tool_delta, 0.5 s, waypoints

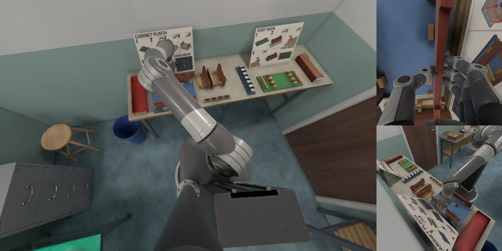R -142 789 738, -4 99 15, -22 -16 96, 11, tips 0 -18 175, 30 17 177, 0 16 178, -30 16 178. Base. Camera 903, 0 93 37, 100 0 0

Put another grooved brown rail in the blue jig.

R499498519500500500489t500526488i500486494m500486494r500487495 B500500500
